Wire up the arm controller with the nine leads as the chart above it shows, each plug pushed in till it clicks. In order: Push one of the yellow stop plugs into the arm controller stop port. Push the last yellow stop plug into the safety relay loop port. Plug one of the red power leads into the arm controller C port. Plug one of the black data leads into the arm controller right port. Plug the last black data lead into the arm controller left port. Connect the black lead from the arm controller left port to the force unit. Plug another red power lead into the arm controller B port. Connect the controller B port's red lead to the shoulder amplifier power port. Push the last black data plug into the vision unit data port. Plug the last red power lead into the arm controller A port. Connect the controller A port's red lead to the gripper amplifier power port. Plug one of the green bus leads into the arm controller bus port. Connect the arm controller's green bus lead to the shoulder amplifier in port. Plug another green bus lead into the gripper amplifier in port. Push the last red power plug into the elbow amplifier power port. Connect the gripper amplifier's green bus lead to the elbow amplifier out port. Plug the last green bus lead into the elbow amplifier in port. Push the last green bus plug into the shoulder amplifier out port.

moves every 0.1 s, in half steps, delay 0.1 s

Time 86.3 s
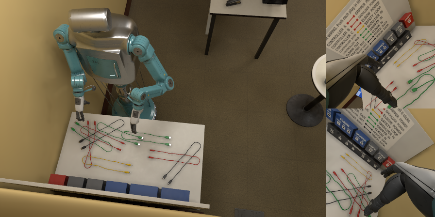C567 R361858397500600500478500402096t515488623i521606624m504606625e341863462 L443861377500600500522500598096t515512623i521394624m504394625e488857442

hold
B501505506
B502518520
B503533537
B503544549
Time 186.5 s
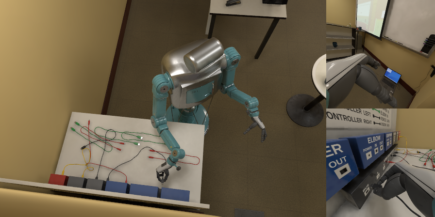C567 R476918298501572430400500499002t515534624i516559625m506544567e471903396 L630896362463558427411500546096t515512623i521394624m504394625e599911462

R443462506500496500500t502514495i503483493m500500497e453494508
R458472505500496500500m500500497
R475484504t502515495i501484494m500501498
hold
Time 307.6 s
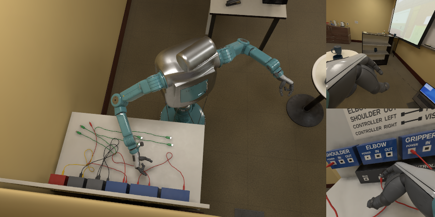C567 R458916323573563472464500407048t515505624i515592625m506543574e410879431 L690887432497564424400500504017t515475624i515431625m506457574e626878527

R530496613503488505500t500514500i500487500
R531498614503488505500t500512500i500489500
R531500614503488505500t500510500i500488500
R533502615503488505500t500498500i500499500
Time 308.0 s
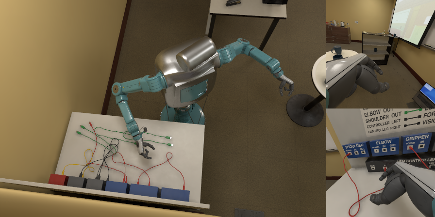C567 R463915347572566478471500404027t515518625i515578625m506543574e411876452 L690887432497564424400500504017t515475624i515431625m506457574e626878527

R534510613503488505500t501507498i501490498m500500499
R534518606503488505500t500500499i500497500m500501500
R538528589501490504500t500504500i500496500e533488570
R542536565501492504500t500501500m500500501
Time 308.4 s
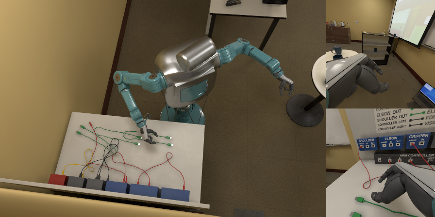C567 R470918371570570484478500402019t516522624i516570625m506544574e416871470 L690887432497564424400500503017t515475624i515431625m506457574e626878527

R537538535t501516497i502485496m500500498
R526534511t500501500i500499500m500500501
R515522501t500506499i500493499m500500499
Rt499494502i498507502m500500501
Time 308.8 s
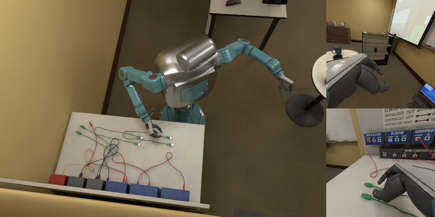C567 R477925377569571486480499402009t516529623i517564624m506544573e422875474 L690887432497564424400500503017t515475624i515431625m506457574e626879527

R500502500
Rm500500501
R502500501t500498500
R520504498i500501500
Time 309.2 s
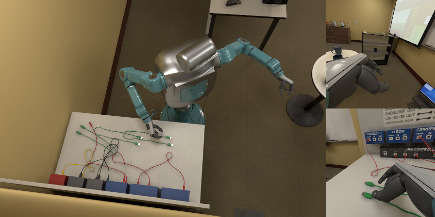C567 R477926378569571486481499402016t515525624i515568625m506544574e422876473 L690887432497564424400500504017t515475624i515431625m506457574e626879527

R540510494502502501500
R547522491
R543536491500502500500
R527546496500502500500
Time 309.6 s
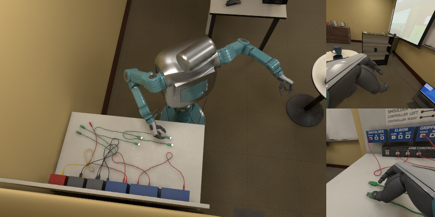C567 R485929376569571486480500402017t515525624i515569625m506544574e432886474 L690887432497564424400500503017t515475624i515431625m506457574e626879527

R511548499
R502542501
R500536500
R500530500
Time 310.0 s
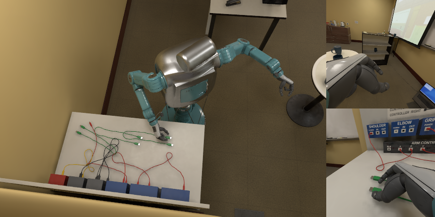C567 R488939376569571485479500402017t515525624i515569625m506544574e434889472 L690887432497564424400500504017t515475624i515431625m506457574e626879527

R500522500
R500512500
hold
Rt498500500
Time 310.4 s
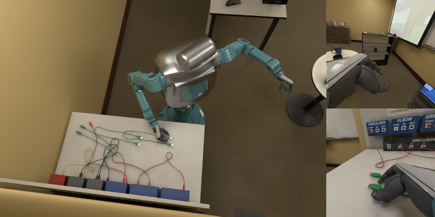C567 R488941376569570485479500402017t517524624i516568625m506544574e433889472 L690887432497564424400500504017t515475624i515431625m506457574e626878527

hold
Rt498502500i499499500
Rt498504500i499496500
hold
Rt498505500
Rt499504500i500495500
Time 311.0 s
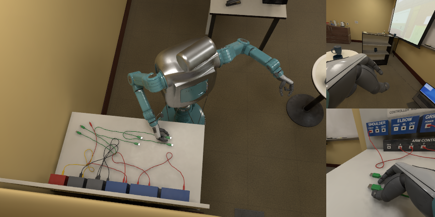C567 R488941375569570484479499402013t517527624i515567626m506544574e433889472 L690887432497564424400500504017t515475624i515431625m506457574e626879527

Rt499504500i500495500
Rt498505500i500494500
Ri500493500
R501510504504500501500t498505500i500492499
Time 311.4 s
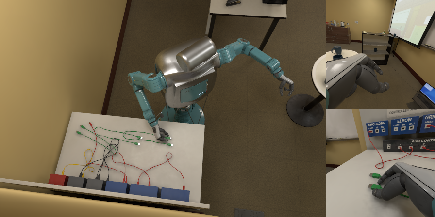C567 R488941375569570484479499402008t517531625i516565626m506544574e433889472 L690887432497564424400500504017t515475624i515431625m506457574e626879527

Rt498505500i500491499
R501506504t499505500i501490499
R501482503t499506498i501492498
R499454496t501519492i504479491m500500497
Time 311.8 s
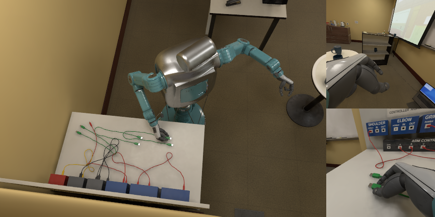C567 R488940376569571485479500402004t516533625i516560627m506544574e434889472 L690887432497564424400500504017t515475624i515431625m506457574e626879527

R492428466t504532485i506469484
R486422436t503529488i504473487m500500497
R487426411t503526489i502475488m500500497
R491438400500502500500t503523491i503479491m500500497
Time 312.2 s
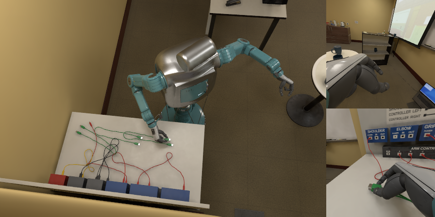C567 R486925364569571485479500402002t515534624i517559626m506544571e431893463 L690886432497564424400500504017t515475624i515431625m506457574e626879527

R495458401500516500500t503517494i502484494m500500497
R496480410499530502500m500500497
R497496421499542502500t503519493i503482493m500500497
R498506432499550502500t503522492i504478491m500500497e597550463
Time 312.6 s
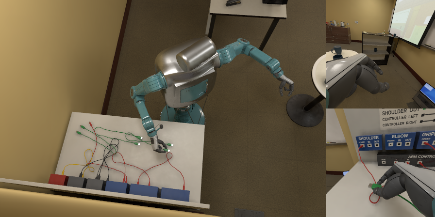C567 R485919346566571475465500406002t516534624i516559626m506544568e436901449 L690886432497564424400500503017t515475624i515431625m506457574e626879527

R498514438501554503500t503525490i504475489m500500497e588538464
R499516441501554503500t504528488i503471486m500500497e577528458
R498520442499554502500t507530486i496469483m500501498e572522455
R499522445499554502500t511533483i503465480m500501498e568516449
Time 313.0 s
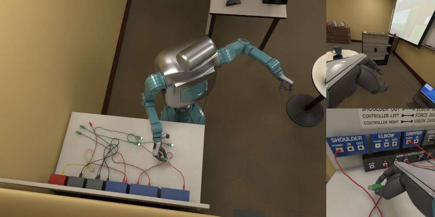C567 R483922330549572451428501430001t512536624i517559626m506544564e458911438 L690887432497564424400500503017t515475624i515431625m506457574e626878527

R499524445501554503500i506466481e562510441
R500526443501554503500e554502432
R500528443501552503500i507467482e547496423
R500528443501552503500e541490415
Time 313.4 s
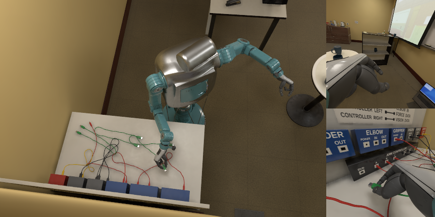C567 R482928317525573437407500463001t520536624i516559626m506545563e470912424 L690886432497564424400500503017t515475624i515431625m506457574e626878527

R501528439502552501500t501533483e538482405
R500528437500552500500e537470396
R498524438500548500500e532460397
R498518444502540501500e526454403
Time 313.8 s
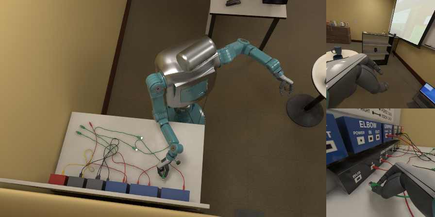C567 R481933303500573432400500500001t522536624i516559626m506545562e478906402 L690886432497564424400500503017t515475624i515431625m506457574e626878527

R495510452502526501500t498532484i507466482e515458423
R494506460502512501500e509466448
R497502478
R499500491501500498500t497530486i507468483
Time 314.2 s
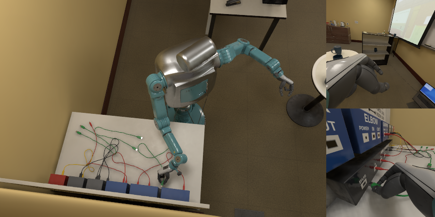C567 R480935295491574433401499513001t522536624i516559626m506545562e480900391 L690886432497564424400500504017t515475624i515431625m506457574e626878527

Rt496527488i506471486
R500500500t494519492i504478490m500501499
Rt494514495i503483493
hold
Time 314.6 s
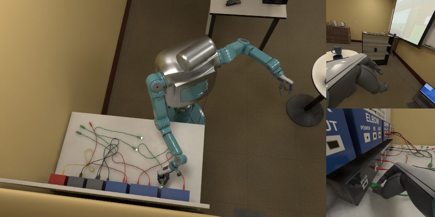C567 R480935295491574433401500513003t516535624i519559626m506546562e481899390 L690887432497564424400500504017t515475624i515431625m506457574e626878527

Rt501516495
hold
Rt505517494i503484494m500499501
R500500500499504497500
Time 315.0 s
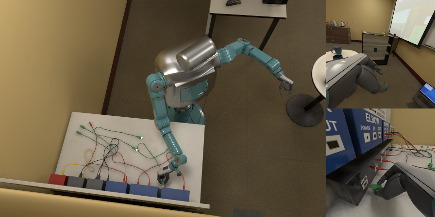C567 R480935295491574433401500513004t514534624i516559625m507546562e480899390 L690887432497564424400500504017t515475624i515431625m506457574e626878527

R504496495491516489500
R505492491487526481500
R504494493490520486500
R502498494
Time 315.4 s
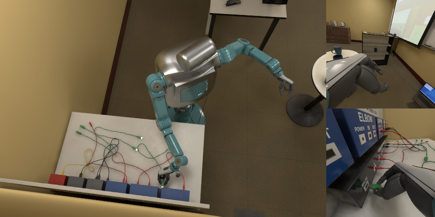C567 R480933293489570430404510525003t515534624i517559625m507545562e484897388 L690887432497564424400500503017t515475624i515431625m506457574e626878527

hold
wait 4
R498498499
hold
Rt504518494
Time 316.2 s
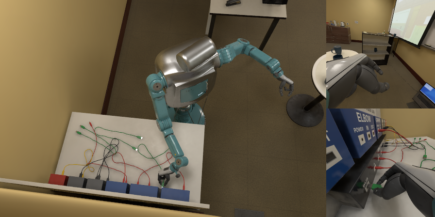C567 R480933293489570429404510526003t515534624i517559625m507545562e484896387 L690887432497564424400500504017t515475624i515431625m506457574e626878527

hold
hold
hold
R502502501504496501500
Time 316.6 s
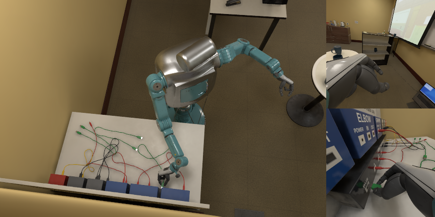C567 R480933293489570429404510526003t516534624i517559625m507545562e484896387 L690887432497564424400500504017t515475624i515431625m506457574e626878527

R503504499507494504500
hold
R501500498502498501500
R501500498
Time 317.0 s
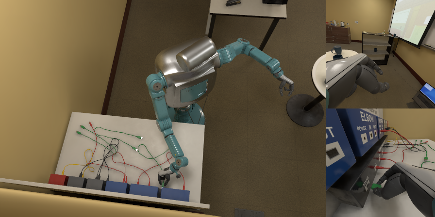C567 R480934293489572431403508523003t517534624i517559625m507545562e484896387 L690887432497564424400500504017t515475624i515431625m506457574e626878527

R499500496
R499500491
R499498491
hold
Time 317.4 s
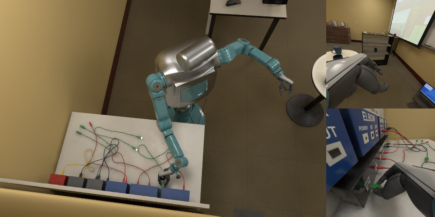C567 R480934292490572432403508523003t517534624i517559625m507545562e484895386 L690887432497564424400500504017t515475624i515431625m506457574e626878527

Rt504519493i502482493
Rt505523491i503479491
Rt505526489i504476489
Rt506531486i506471486
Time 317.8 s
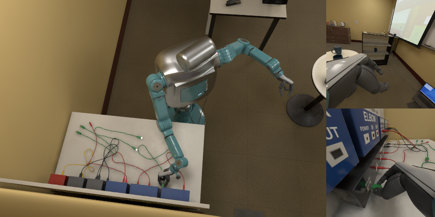C567 R480934292490572432403508523003t516534624i516559625m507545562e484895386 L690887432497564424400500504017t515475624i515431625m506457574e626878527

R500500494500502500500t506534484i506468484
R499498489t506535483i507467483
R498496487500502500500
R499498485
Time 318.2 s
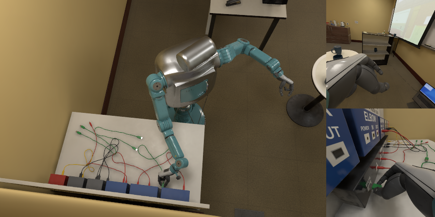C567 R480934291489572432403508524002t516535624i516559625m507545562e485894385 L690887432497564423400500504017t515475624i515431625m506457574e626878527

R499498483
R500498481
R500496481
R499496478
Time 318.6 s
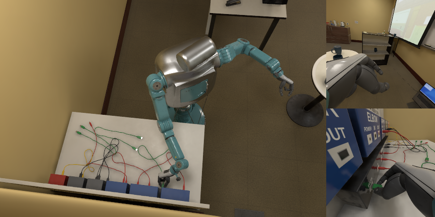C567 R480933289488573433403507525002t514536624i516560626m507545562e486892382 L690886432497564423400500504017t515475624i515431625m506457574e626878527

R499496477
R499498477
R502496482t506532484i507465481
hold
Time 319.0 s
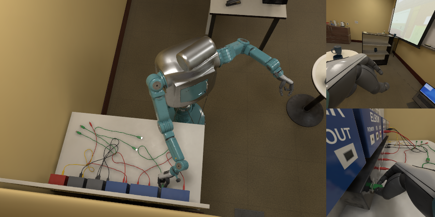C567 R480933288488573433403507525001t513537623i515560626m507545562e487890381 L690886432497564423400500504017t515475624i515431625m506457574e626878527

R501500492
R499504502
R499506504
R501504504
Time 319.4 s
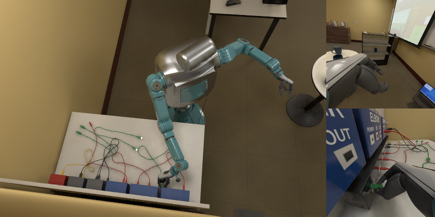C567 R480933288488572432403508525001t512537623i516560626m507545562e486892382 L690887432497564424400500503017t515475624i515431625m506457574e626878527

R501502504
Rt506530486i506467483
Rt506531485i506466482
Rt506532484i506465481
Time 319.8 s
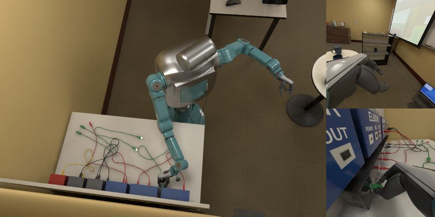C567 R480933288489572432403508524001t513536623i516560626m507545562e486892383 L690887432497564424400500503017t515475624i515431625m506457574e626878527

Rt505525489i505472487
R501502503t501509497i501490497
Rt500499500i500501500
Rt500499500
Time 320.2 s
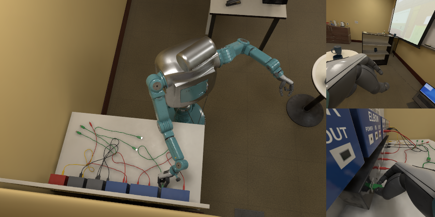C567 R480933288489572432403508524002t513535624i516560626m507545562e486892383 L690887432497564424400500504017t515475624i515431625m506457574e626878527

Rt500499500i500502500
Rt500498500i500502500
Rt500494500i499505500m500500502
Rt501490500i499508499
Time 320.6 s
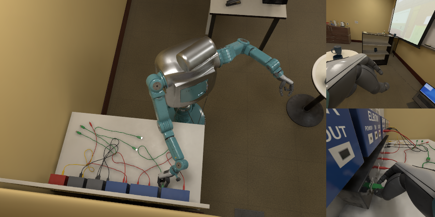C567 R480934289489572432403508524007t513532624i516564626m507545563e486892383 L690887432497564424400500504017t515475624i515431625m506457574e626878527

Rt501492500i499506499m500499507
Rt502495500i500503499m500499504
Rm500499508
Rm500500502
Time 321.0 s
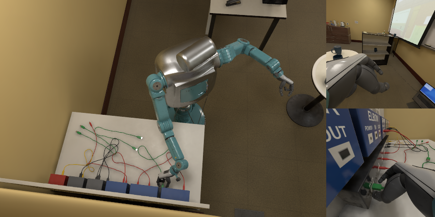C567 R480934289489572432403508524017t515524624i515570625m507544569e486892383 L690887432497564424400500504017t515475624i515431625m506457574e626878527

Rm500500502
R499500497m500500502
hold
hold
R501498503m500500502
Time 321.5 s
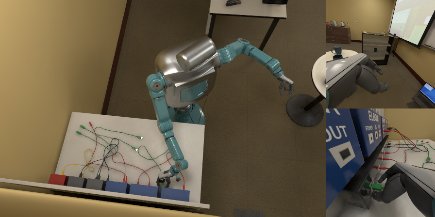C567 R480934289489572432403508524017t515524624i516570625m507543573e486892383 L690887432497564424400500504017t515475624i515431625m506457574e626878527

R503490522
R505480548
R501464572
R494450589
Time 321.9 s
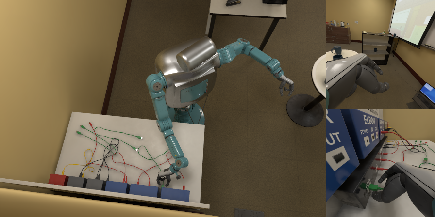C567 R480932293489572432403508524017t515524624i516570625m507543574e484896387 L690887432497564424400500504017t515475624i515431625m506457574e626878527

R475442593e459544566
R456440588e446536560
R440444577499492502500e435528556
R436452565499480502500e423522559
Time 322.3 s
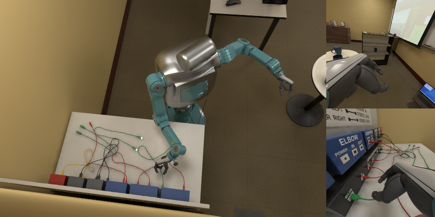C567 R474918315490572432403508523017t515524624i516570625m507543574e472907405 L690887432497564423400500504017t515475624i515431625m506457574e626878527

R440462547501466503500e413512559
R449472532501454503500e406502559
R456478525499448502500e401494562
R458480524499448502500e399484563
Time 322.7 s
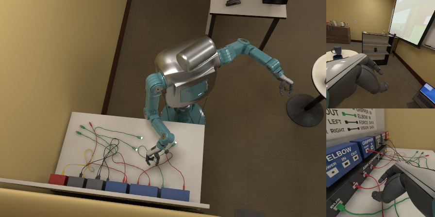C567 R463911324508572432400507495017t515524624i516570625m507543574e452908418 L690887432497564424400500504017t515475624i515431625m506457574e626878527

R459480522499448502500e401472564
R460480518497448501500e403460564
R462480519497448501500
R462482519499446502500
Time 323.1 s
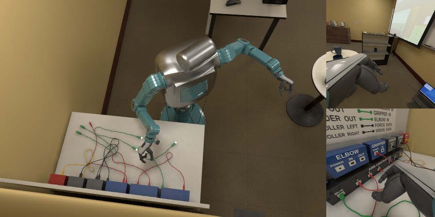C567 R455907329533572439410505458018t515524624i516570625m507543574e432900431 L690886432497564423400500504017t515475624i515431625m506457574e626878527

R463482517500446500500
R463482515498448499500
R461484515498448499500
R463484515498448499500
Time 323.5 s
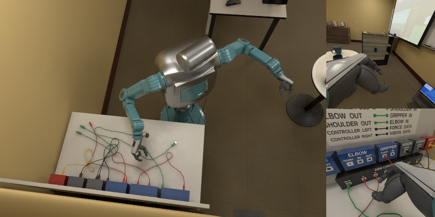C567 R448903333553572456433504426018t515524624i516570625m507543574e415885441 L690887432497564423400500504017t515475624i515431625m506457574e626878527

R463482515498448499500
R464482513498448499500e458430501
R462482513498448499500e481468487
R464484513499448497500e492490474
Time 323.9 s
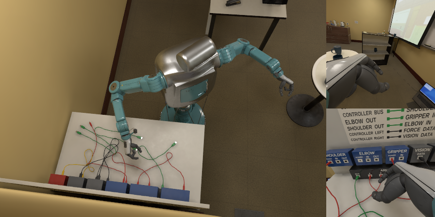C567 R440899337566572478465503406018t515524624i516570625m507543574e406871442 L690887432497564423400500504017t515475624i515431625m506457574e626878527

R466482514499446497500e494496462
R466482514498446499500e493492451
R466480514498446499500
R463480515498446499500
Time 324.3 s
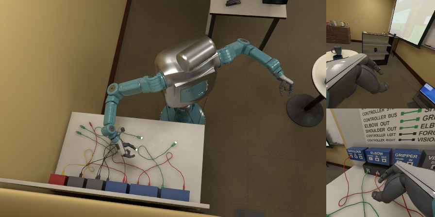C567 R432895341570571504504502400018t515524624i516570625m507543574e404869432 L690886432497564424400500504017t515475624i515431625m506457574e626878527

R465482516498450499500
R468484513498456499500
R473486510500466500500
R480490508500474500500
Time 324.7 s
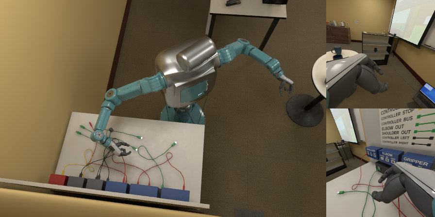C567 R425891344566571526537500407018t515524624i516570625m507543574e403863420 L690887432497564424400500504017t515475624i515431625m506457574e626878527

R490496505500486500500
hold
R499500502
hold
B500501501
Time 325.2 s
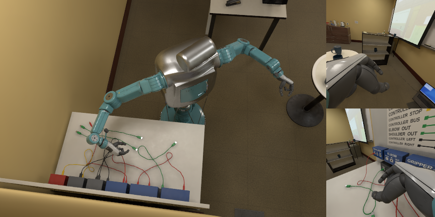C567 R423890346563571532545500411018t515524624i516570625m507543574e403862417 L690887432497564424400500504017t515475624i515431625m506457574e626878527

B498508508
B495522522
B491537537
B488547548
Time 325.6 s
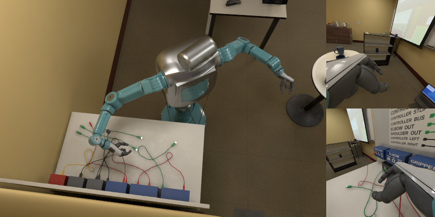C567 R433891344562570535549500413018t515524624i516570625m507543574e414862415 L696886443501565424400500499017t515475624i515431625m506457574e630878538

B487552553
B488552552
B489545546
B491534536
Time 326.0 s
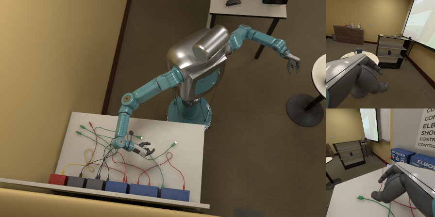C567 R472890347555571544563500422018t515524624i516570625m507543574e441862413 L717887486513564424401500483017t515475624i515431625m506457574e635878569

B495520522
hold
hold
hold
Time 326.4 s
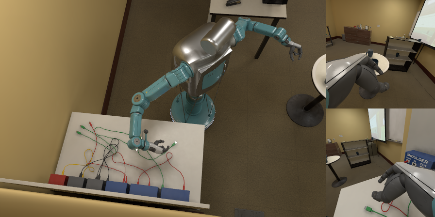C567 R485890349553571547567500426018t515524624i516570625m507543574e448862413 L722887501517564425402499478017t515475624i515431625m506457574e635878576

hold
hold
hold
hold
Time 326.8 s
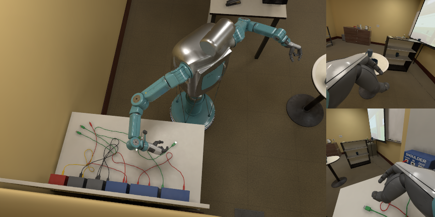C567 R485890349553571547567500425018t515524624i516570625m507543574e447862413 L721887500517564425402500478017t515475624i515431625m506457574e635878576

hold
hold
R501518503
R503542503
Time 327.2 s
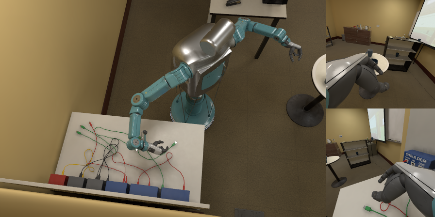C567 R485891349553571547567500425018t515524624i516570625m507543574e447862413 L721887500517564425402500478017t515475624i515431625m506457574e635878576

R506566506
R509580509
R511590512500502500500
R513590513e512532508
